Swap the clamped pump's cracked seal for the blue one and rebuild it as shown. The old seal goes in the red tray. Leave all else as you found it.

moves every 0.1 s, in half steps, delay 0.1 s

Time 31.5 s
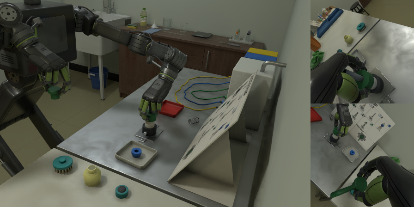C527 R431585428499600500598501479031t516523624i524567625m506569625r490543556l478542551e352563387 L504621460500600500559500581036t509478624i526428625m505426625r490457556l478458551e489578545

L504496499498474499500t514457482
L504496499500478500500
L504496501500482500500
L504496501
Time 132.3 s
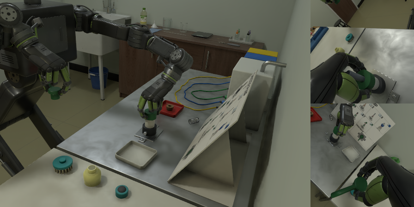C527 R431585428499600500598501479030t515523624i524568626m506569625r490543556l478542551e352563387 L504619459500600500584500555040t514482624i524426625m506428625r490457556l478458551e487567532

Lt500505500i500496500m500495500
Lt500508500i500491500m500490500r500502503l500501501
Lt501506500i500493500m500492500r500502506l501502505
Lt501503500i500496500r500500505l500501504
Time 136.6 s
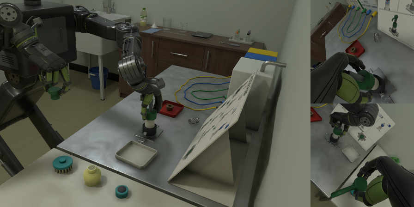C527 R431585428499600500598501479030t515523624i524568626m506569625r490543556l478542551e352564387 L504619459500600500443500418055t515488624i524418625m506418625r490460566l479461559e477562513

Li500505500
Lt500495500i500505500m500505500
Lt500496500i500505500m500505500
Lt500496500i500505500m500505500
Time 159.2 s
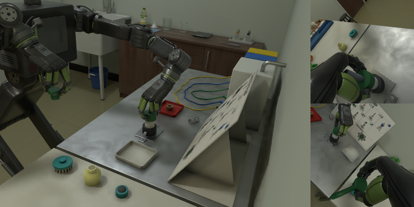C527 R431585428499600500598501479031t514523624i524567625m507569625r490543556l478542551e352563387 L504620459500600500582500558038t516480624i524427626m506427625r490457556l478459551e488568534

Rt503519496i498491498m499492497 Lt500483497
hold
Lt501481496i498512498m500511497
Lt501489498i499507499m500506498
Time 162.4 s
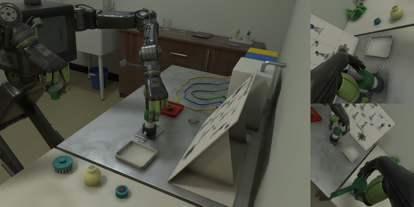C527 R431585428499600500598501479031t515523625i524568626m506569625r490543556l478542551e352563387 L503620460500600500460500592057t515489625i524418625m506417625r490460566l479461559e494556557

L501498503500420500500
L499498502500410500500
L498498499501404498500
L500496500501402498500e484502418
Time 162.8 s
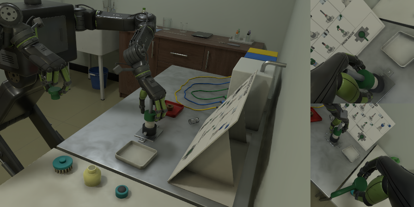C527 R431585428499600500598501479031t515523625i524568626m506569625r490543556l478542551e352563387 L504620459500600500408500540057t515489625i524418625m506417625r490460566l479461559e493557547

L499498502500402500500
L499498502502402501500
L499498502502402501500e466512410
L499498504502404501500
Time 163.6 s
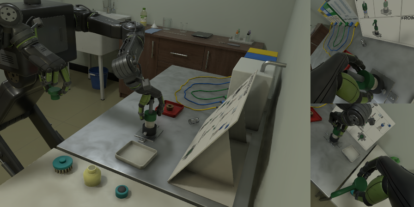C527 R431585428499600500598501479031t515523625i524568626m506569625r490543556l478542551e352563387 L504620459500600500421500439057t515489625i524418625m506417625r490460566l479461559e482562520

hold
L499498502500500500500
L499498502
Lt500497500i500504500m500504500
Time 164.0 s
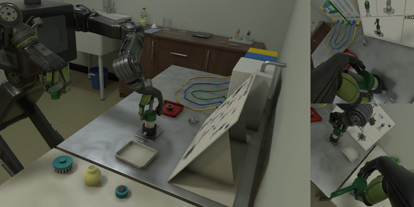C527 R431585428499600500598501479031t515523625i524568626m506569625r490543556l478542551e352563387 L504620459500600500421500438057t515489625i524418625m506417625r490460566l479461559e481562520

Lt500495500i500505500m500505500
Li500505500m500505500
Lt500496500i500505500m500505500
Lt500496500i500505500m500505500
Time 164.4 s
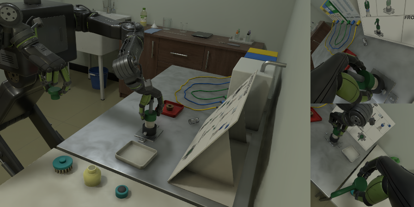C527 R431585428499600500598501479031t515523625i524568626m506569625r490543556l478542551e352563387 L504620459500600500421500438044t515484625i524425625m506424625r490460566l479461559e481562520

Lt500496500i500505500m500505500
Lt500496500i500505500m500505500
Lt500495499i499503499m500502499
Lt502478495i499510498m500510497r500499498l500500498
Lt503462487i498518495m499517493r500500497l501500497
Lt504456483i498522494m499521492
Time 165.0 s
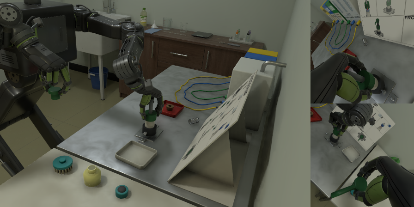C527 R431585428499600500598501479031t515523625i524568626m506569625r490543556l478542551e352563387 L504620459500600500421500438039t515481624i524427625m506427625r490460564l478461558e481562520

Lt504458483r500500497l501499497
Lt504457482i497524493m500523491r500500497
Ll500500498
Lm499523491r500500497l500500498
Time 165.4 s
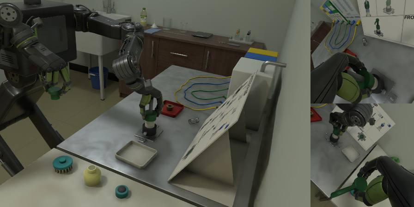C527 R431585428499600500598501479031t515523625i524568626m506569625r490543556l478542551e352563387 L504620459500600500421500438037t515479624i525428625m507427625r491460561l479460555e481562520

hold
Lr500499497l500499498
hold
hold
L501498504r499499499l500499499
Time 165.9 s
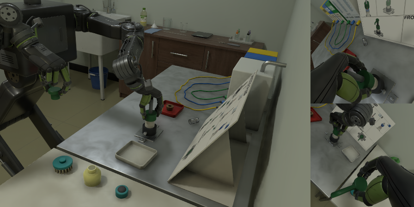C527 R431585428499600500598501479031t515523625i524568626m506569625r490543556l478542551e352563387 L504620459500600500421500438037t515480624i525429625m506428625r490459557l478459552e481562520

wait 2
L499498502500516500500t505456482r500498499l500499499
L501498503500532500500
L501498504500548500500
L501496503500558500500
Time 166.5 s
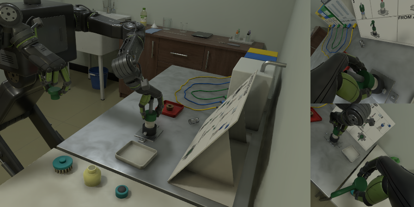C527 R431585428499600500598501479031t515523625i524568626m506569625r490543556l478542551e352563387 L504620459500600500410500457037t515480624i524429625m506428625r490457556l478458551e484561525

L501498503500562500500
Rt503518496 L501498504498562499500
L499498504498564499500
L501496504500564500500e518486551
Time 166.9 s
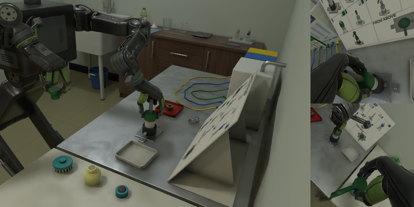C527 R431585428499600500598501479031t516523625i524568626m506569625r490543556l478542551e352563387 L504620459500600500400500497037t516480624i524429625m506428625r490457556l478458551e490560536

L501496504500564500500
L501496504500564500500
L501496503500564500500
L501496503498562499500
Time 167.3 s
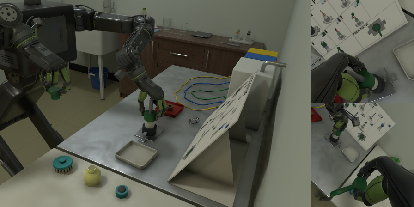C527 R431585428499600501598501479031t516523625i524568626m506569625r490543556l478542551e352563387 L504620459500600501410499544037t517480624i525429625m506428625r490457556l478458551e493558548

L501496504498552499500e508496537
L501496503498538499500
Rt500518495 L501496503500522500500t502456482m500521492
hold
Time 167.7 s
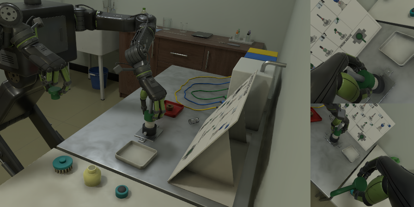C527 R431585428499600500598501479031t516523625i524568626m506569625r490543556l478542551e352563387 L504620459500600500431500572037t517480624i525428625m506428625r490457556l478458551e494558553

hold
L501496504498508499500
L501496504500516500500
L501496503500520500500
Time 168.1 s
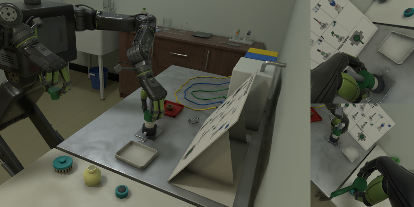C527 R431585428499600500598501479031t515523624i524568626m506569625r490543556l478542551e352563387 L504620459500600500435500576037t516480624i525428625m507428625r490457556l478458551e494558555

L501496503500520500500
L499496504500522500500
L499496504500522500500
L501496504500520500500
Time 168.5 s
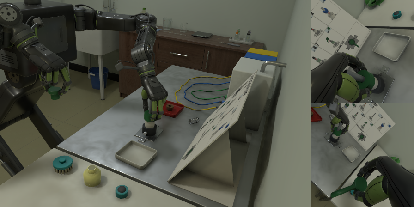C527 R431585428499600500598501479031t515523624i524568626m506569625r490543556l478542551e352563387 L504620459500600501448500585037t516480624i525428625m507428625r490457556l478458551e494558557

L501496504500518500500
L501496503499512502500
hold
hold
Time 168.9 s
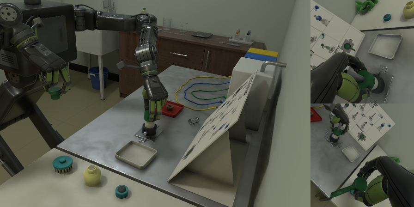C527 R431585428499600500598501479031t515523624i524568626m506569625r490543556l478542551e352563387 L504620459500600500458499591037t516480624i525428625m507428625r490457556l478458551e494559557

L501496504498508499500e502494501
L499496504500518500500
L499496504500522500500
L499498504500522500500
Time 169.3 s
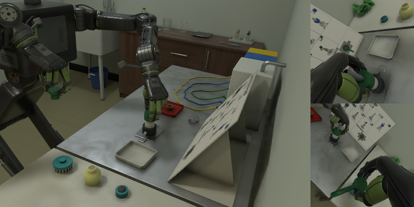C527 R431585428499600500598501479031t515523624i524568626m506569625r490543556l478542551e352563387 L504620459500600500465500594037t516480624i525428625m507428625r490457556l478458551e494558558

L499496504500520500500
L499496504500520500500
L499496504500522500500
L499496504500522500500t500457482
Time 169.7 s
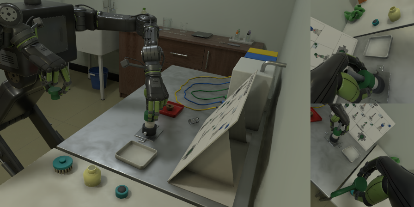C527 R431585428499600500598501479031t515523624i524568626m506569625r490543556l478542551e352563387 L504620459500600500480500598037t518480624i525428626m507428625r490457556l478458551e494560558

L499496504500514500500
hold
hold
L499496504500508500500t497457482i497525492
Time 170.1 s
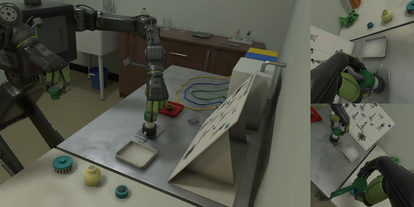C527 R431585428499600500598501479031t515523624i524568626m506569625r490543556l478542551e352563387 L504620459500600500487500599037t519480624i524428626m507428625r490457556l478458551e494560558

L497496503500514500500
L497496503500516500500
L499496504500516500500
Lt496457482
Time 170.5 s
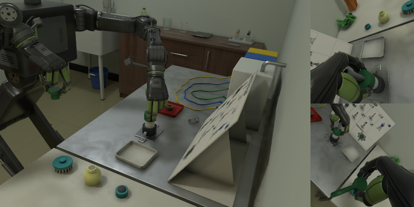C527 R431585428499600500598501479031t515523624i524568626m506569625r490543556l478542551e352563387 L504620459500600500495500600037t519480624i524427626m506428625r490457556l478458551e494562558

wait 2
Lt496477494i498513497m500511496
Lt501500500i500501500m500501500
Lt500502500i500498500m500498500
Lt499504500i500496500m500496500
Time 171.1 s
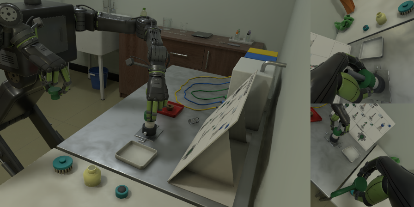C527 R431585428499600500598501479031t515523624i524568626m506569625r490543556l478542551e352563387 L504620460501600500497500600040t521481625i524425626m506427626r490457556l478458551e494562558

L495498502t497510499i500491499m500490499r500501502l500501501
Lt496509499i500489499m500488499r500503504l501503503
Lt497505500i500495500m500494500r500501505l501502506
Lt497500500i500501500r500501503l501502505
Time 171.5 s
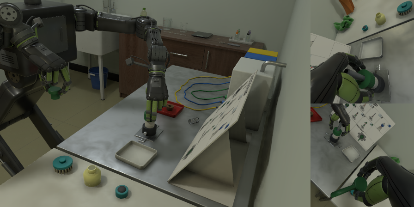C527 R431585428499600500598501479031t515523624i524568626m506569625r490543556l478542551e352563387 L504620460500600500498500600059t517490624i524415625m506416625r490459559l478460553e494562558

Lm500502500r500500502l500500502
Lr500500502l500500502
Lm500501500r500500502l500500502
Lr500500502
Lr500500502l500500502
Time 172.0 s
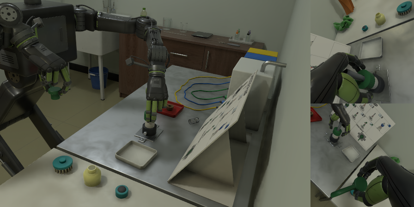C527 R431585428499600500598501479031t515523624i524568626m506569625r490543556l478542551e352563387 L504620460500600500498500600057t515489624i524418625m506418625r490459564l478461559e494562558

Lr500500502
L499496502r500500502
L499484502500498500500
L499468502500494500500r500501501l501500500
L497450503500492500500e501466503
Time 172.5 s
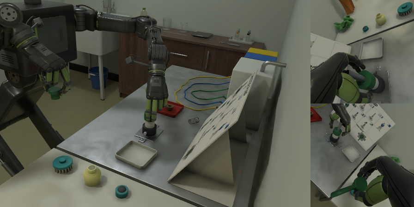C527 R431585428499600500598501479031t515523624i524568626m506569625r490543556l478542551e352563387 L504617459500600500496500600057t515489624i524418625m506418625r490459566l478461560e494560558

Re502502501 L497436503500490500500e498458506
L499428504500488500500e498454506
L500428506500486500500e497462508
L509428511500484500500e497464509
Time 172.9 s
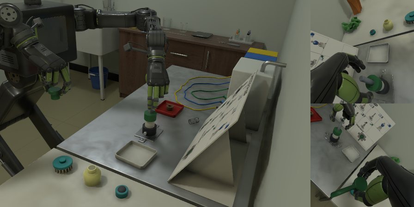C527 R431585428500600500598501479031t515523624i524568626m506569625r490543556l478542551e352563387 L504600460500600500485500599057t515489624i524418625m506418625r490460566l479461559e494551559

L522442516500482500500t500494500i500506500m500506500e497468509
L540470524498482499500t500488500i500512500m500512500
L556496534498484499500t500492500i500508500m500508500
L563514539498484499500t500489499i499505500m500504499r500500499l500500499
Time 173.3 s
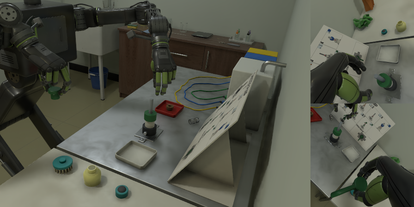C527 R431585428499600500598501479031t515523624i524568626m506569625r490543556l478542551e352563387 L512595465501600500474500597038t515480624i524427625m506427625r490460566l479461559e494548563

L565516537498484499500t500499500i500503500m500503500r499500500l500501500
L562518536498486499500t500498500i500503500
L559518537498486499500t500494499i500504499m500504499l501500500
L561518538498484499500t502478494i499511497m500510496r500499498l500499498e500508513
